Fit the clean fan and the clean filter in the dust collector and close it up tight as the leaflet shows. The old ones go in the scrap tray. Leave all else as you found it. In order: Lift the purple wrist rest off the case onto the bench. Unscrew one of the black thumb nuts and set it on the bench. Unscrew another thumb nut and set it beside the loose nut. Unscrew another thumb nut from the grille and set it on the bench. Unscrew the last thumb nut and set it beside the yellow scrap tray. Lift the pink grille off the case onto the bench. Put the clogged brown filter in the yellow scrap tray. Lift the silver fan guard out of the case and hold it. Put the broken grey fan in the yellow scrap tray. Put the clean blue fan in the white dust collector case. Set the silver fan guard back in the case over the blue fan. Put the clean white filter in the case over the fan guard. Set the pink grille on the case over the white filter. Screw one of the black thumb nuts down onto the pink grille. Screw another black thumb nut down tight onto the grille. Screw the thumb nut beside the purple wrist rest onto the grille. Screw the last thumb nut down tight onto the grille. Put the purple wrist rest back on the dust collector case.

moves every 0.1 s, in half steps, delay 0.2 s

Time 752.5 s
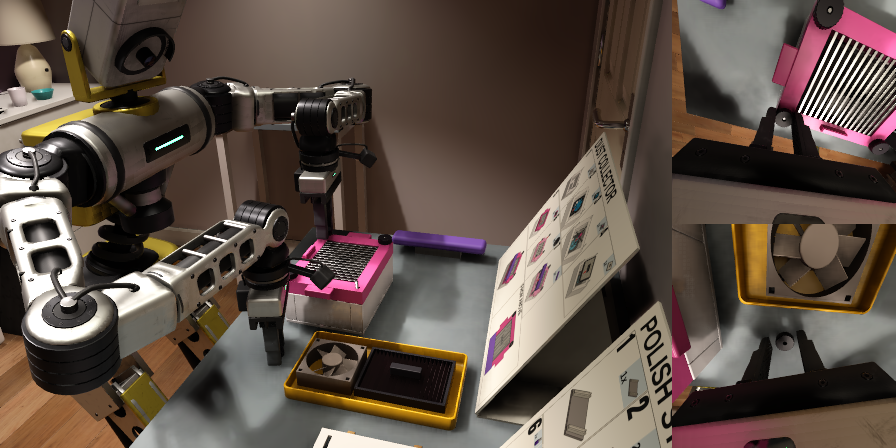C525 R468635429500600500499500400036e428582369 L487614488500600500473500404023e504571557

L500500500500504500500
hold
hold
L500500500500510500500
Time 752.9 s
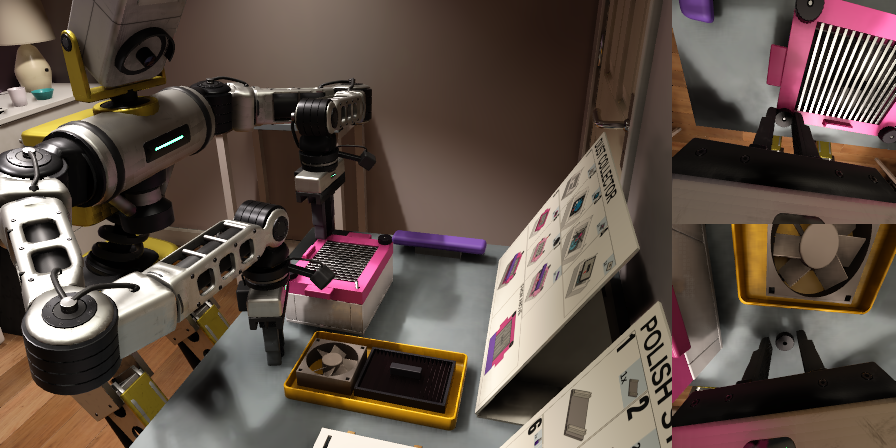C525 R468635429500600500499500400036e428582369 L487614488500600500460500408023e504571557

L500500500500540500500
L500500500500566500500
L500500500500576500500
L500500500500578500500
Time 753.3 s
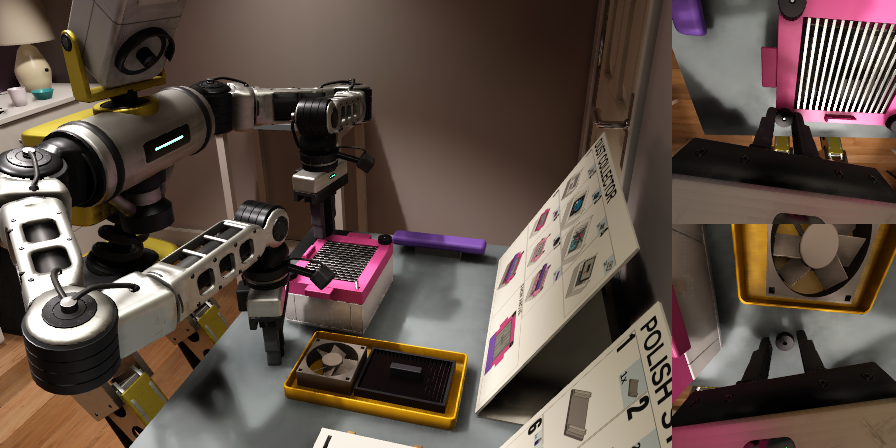C525 R468635429500600500499500400036e428582369 L487614488500600500443500418023e504571557

L500500500500578500500
L500500500500578500500
L500500500502580501500
L500500500502580501500
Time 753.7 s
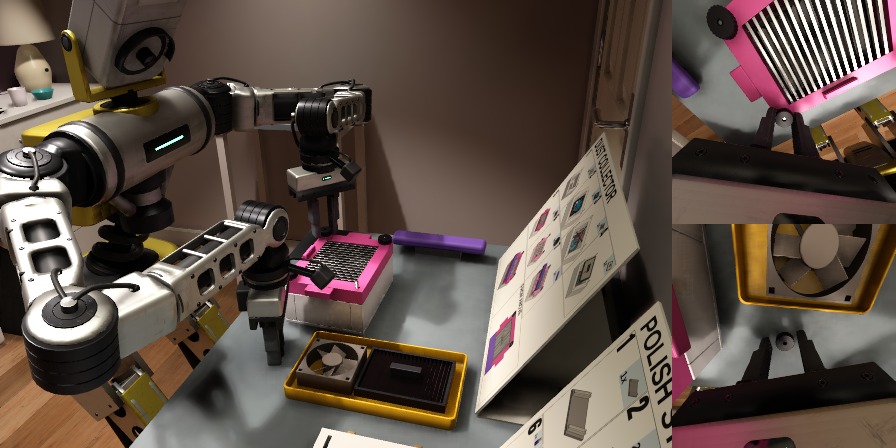C525 R468635429500600500499500400036e428582369 L488614488500600500407500463023e504571558

L500500500500578500500
L500500500499578502500
L500500500499580502500
L500500500500580500500
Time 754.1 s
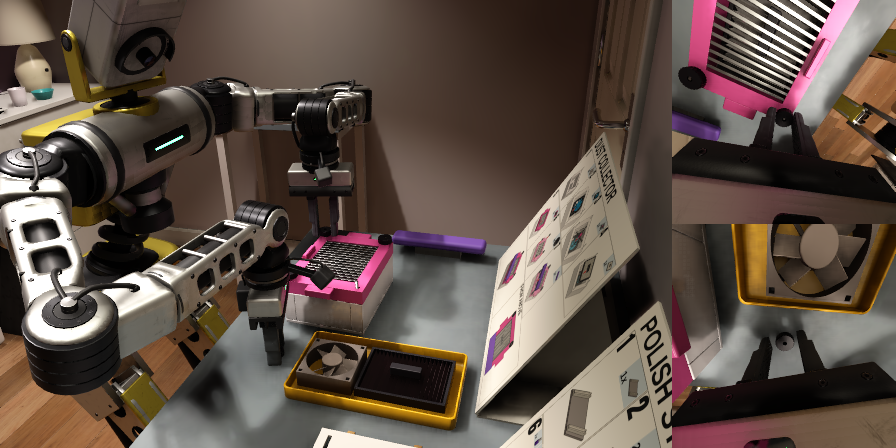C525 R468635429500600500499500400036e428582369 L488614488500600500402500522023e504572558

L500500500500578500500
L501500498500578500500
L501500498500578500500
L500500500500578500500
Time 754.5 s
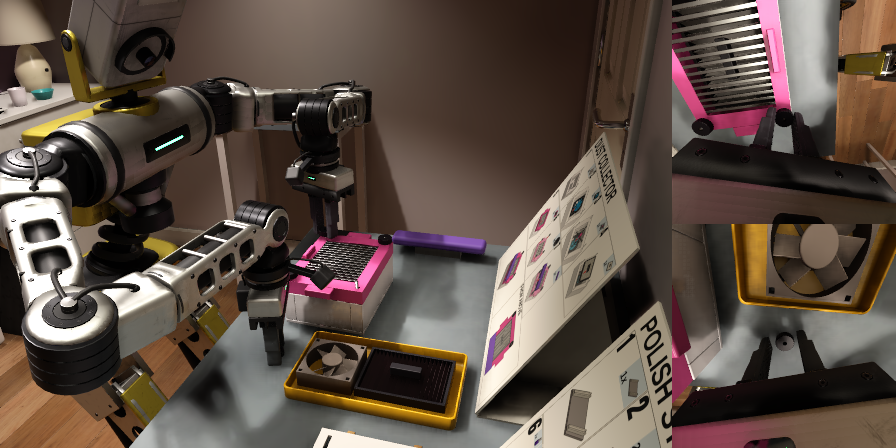C525 R468635429500600500499500400036e428582369 L488614488500600500431500573023e504572558

L500500500500580500500
L500500500500580500500
L500500500500578500500
L500500500500578500500
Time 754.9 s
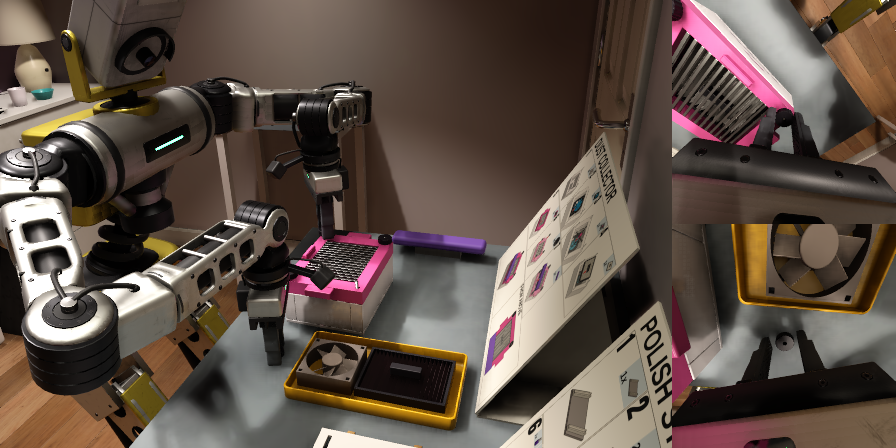C525 R468635429500600500499500400036e428582369 L488614488500600500477500597023e504572558

L500500500500578500500
L500500500500578500500
L500500500502580501500
L500500500502580501500
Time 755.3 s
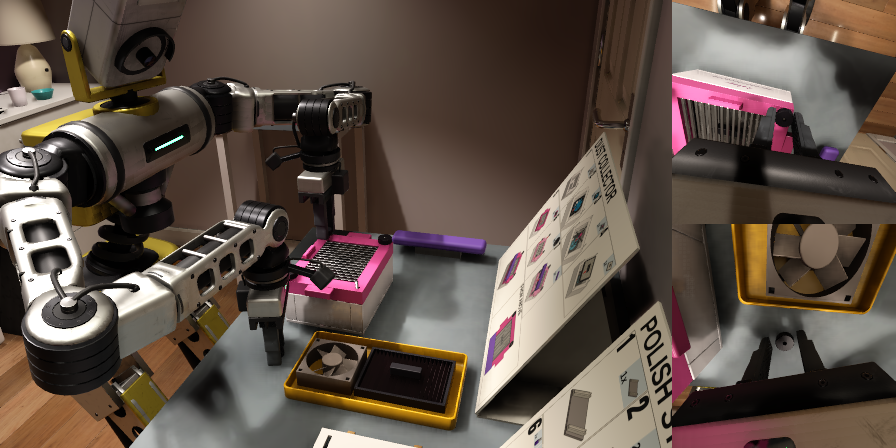C525 R468635429500600500499500400036e428582369 L488614488500600500542500591023e504572557

L500500500500578500500
L500500500500578500500
L500500500500570500500
L500500500500540500500
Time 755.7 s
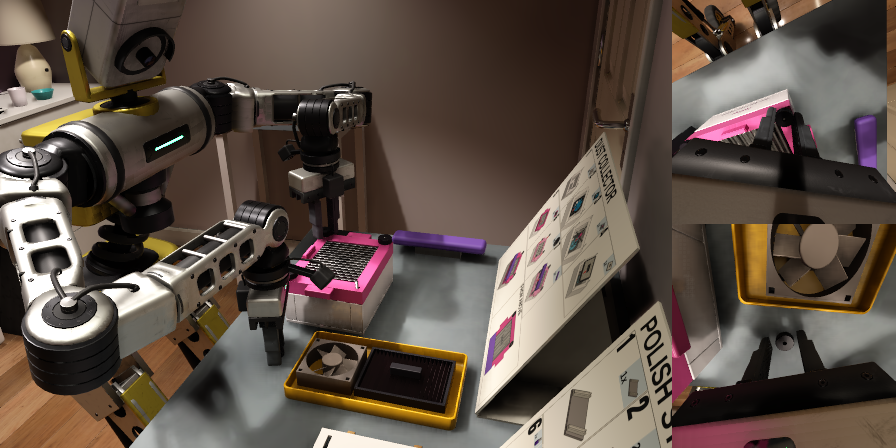C525 R468635429500600500499500400036e428582369 L488614488500600500586500552023e504573557

hold
hold
L500500500500500500514
hold
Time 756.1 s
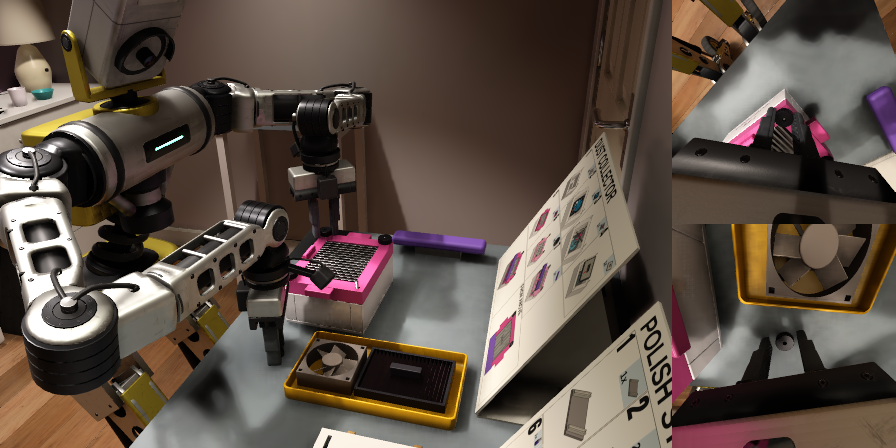C525 R468635429500600500499500400036e428582369 L488614488500600500596500529023e504573557

hold
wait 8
L500500500500492500500
L500500500500470500500
L500500500500448500500
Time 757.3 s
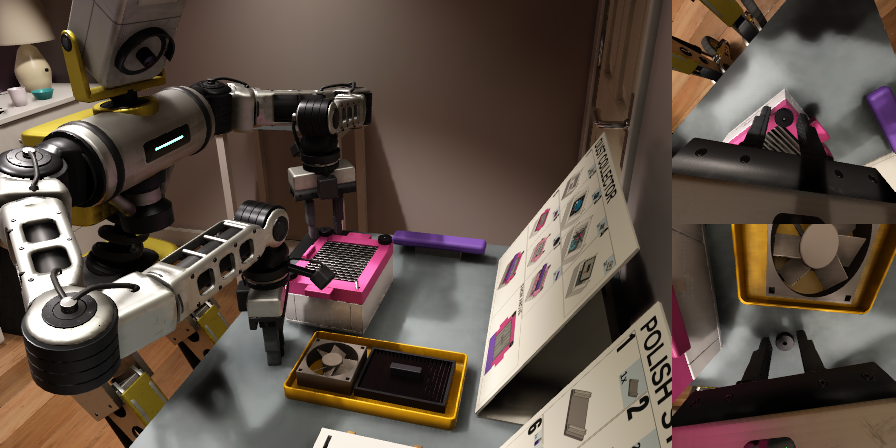C525 R468635429500600500499500400036e428582369 L488614488500600500596500529037e504573557

L499500502500440500500
L499500502500438500500
L500500500500438500500
L500500500500438500500
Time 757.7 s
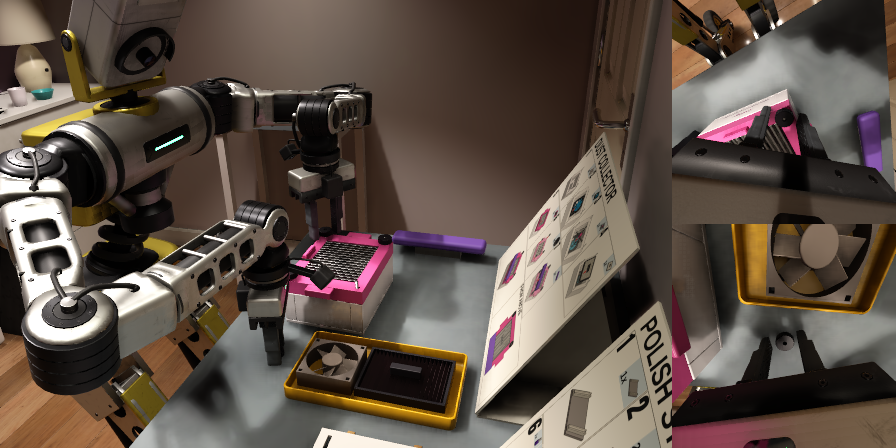C525 R468635429500600500499500400036e428582369 L488614488500600500581500558037e504573557

L500500500500440500500
L500500500500440500500
L500500500500438500500
L500500500500438500500
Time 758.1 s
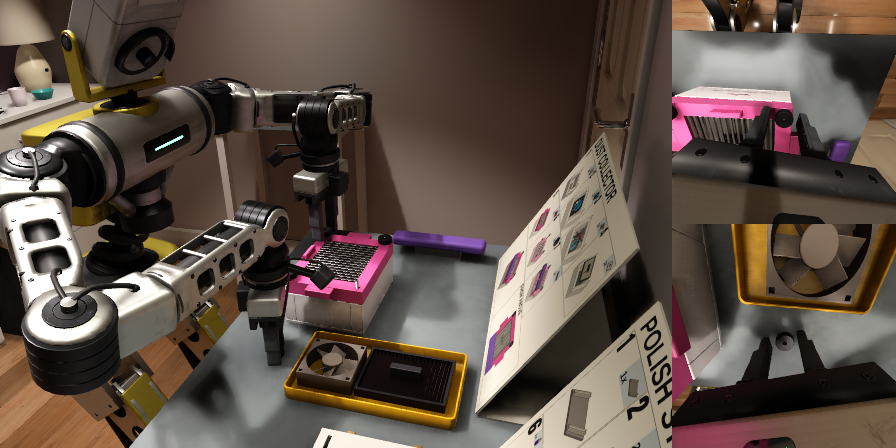C525 R468635429500600500499500400036e428582369 L488614488500600500547500588037e504573557

L500500500500438500500
L500500500500440500500
L500500500500440500500
L500500500500438500500
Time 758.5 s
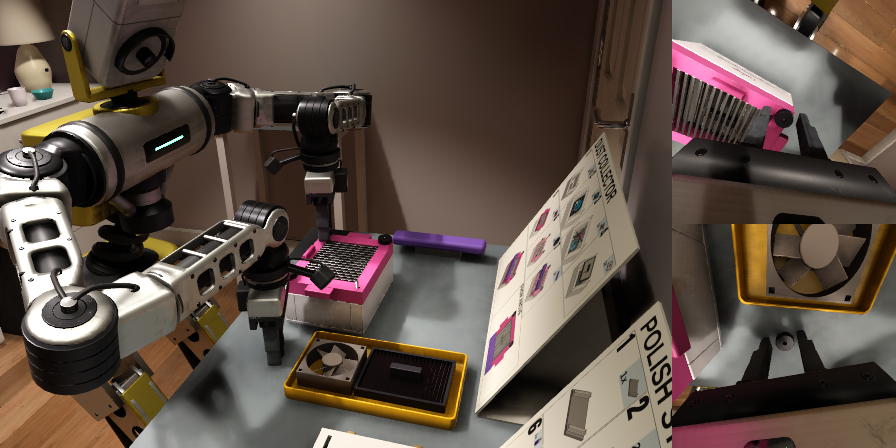C525 R468635429500600500499500400036e428582369 L488614488500600500502500600037e503574557

L499500502500438500500
L499500502500440500500
L500500500500440500500
L500500500501438498500
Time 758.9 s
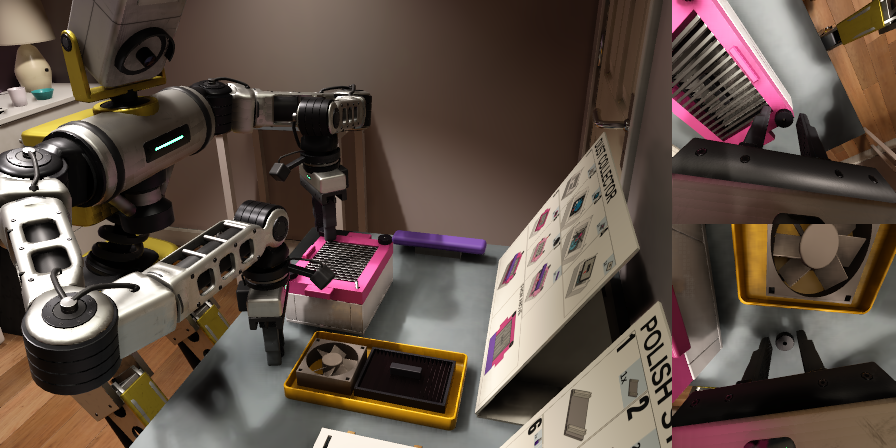C525 R468635429500600500499500400036e428582369 L488614488500600500457500590037e503574557

L500500500501438498500
L500500500500438500500
L501500498500438500500
L500500500500440500500
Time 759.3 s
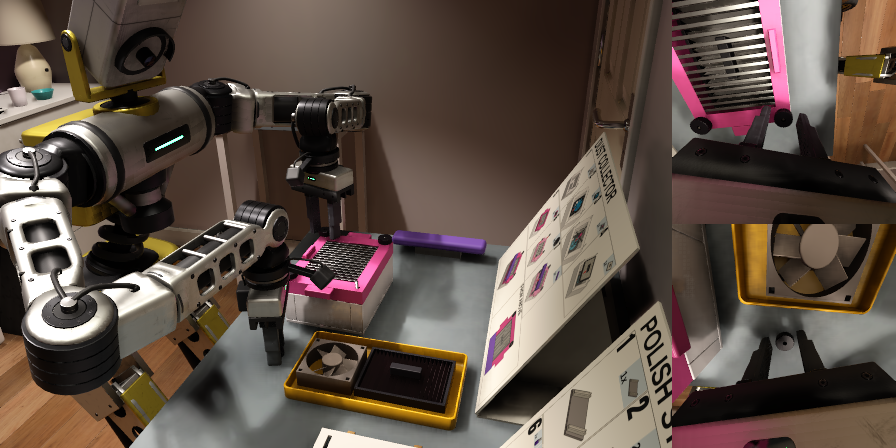C525 R468635429500600500499500400036e428582369 L488614488500600500421500561037e503574557

L500500500500440500500
L500500500500438500500
L500500500500438500500
L500500500500440500500
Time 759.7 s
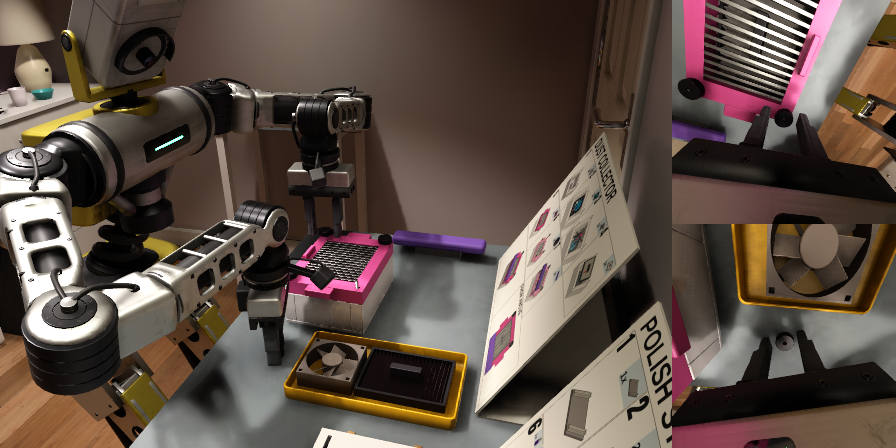C525 R468635429500600500499500400036e428582369 L488614488500600500402500519037e503575557

L500500500500446500500
L501500498500470500500
hold
L498500499500500500500
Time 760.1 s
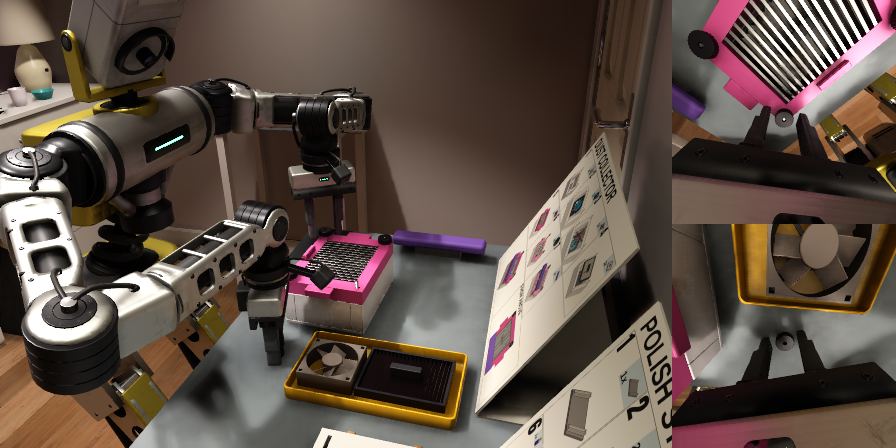C525 R468635429500600500499500400036e428582369 L488614488500600500403500475037e503575557

hold
hold
hold
hold
